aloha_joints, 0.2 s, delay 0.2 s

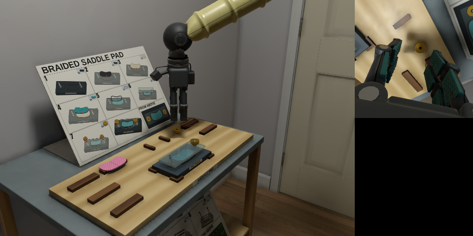R joints 127 65 32 109 97 63 9, 654 -466 98, 0 0 -100, 45 -89 0, 52. Torso joints 653. Camera 262 397 460, 39 -84 -37, -91 -41 0
[2.220, 1.127, 0.559, 1.909, 1.697, 1.106, 0.150, 0.47, 0.653]

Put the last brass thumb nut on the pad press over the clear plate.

[2.159, 1.118, 0.575, 1.869, 1.684, 1.074, -0.514, 0.47, 0.653]
